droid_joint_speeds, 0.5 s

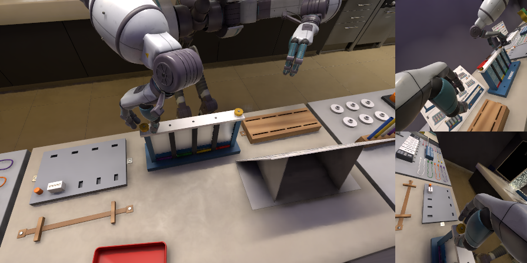R joints -2 144 29 87 119 -109 158, 703 -440 197, -2 -2 -100, -72 -69 2, 44, tips 19 27 153, 30 91 155, 6 91 154. L joints 145 67 -89 125 88 -39 21, 681 124 244, 32 -32 -89, -62 64 -45, 31, tips 21 -32 153, 30 -83 155, 6 -84 155. Torso joints 284. Camera 1135 -459 669, -57 27 -78, 41 91 2

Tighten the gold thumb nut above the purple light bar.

[0.09, -0.05, 0.03, 0.22, -0.28, 0.12, -0.34, 0.63, 0.000, 0.000, 0.000, 0.000, 0.000, 0.000, 0.000, 0.000, 0.000, 0.00, 0.00, 0.00, 0.00, 0.00, 0.00, 0.00, 0.74, 0.000, 0.000, 0.000, 0.000, 0.000, 0.000, 0.000, 0.000, 0.000, 0.000]
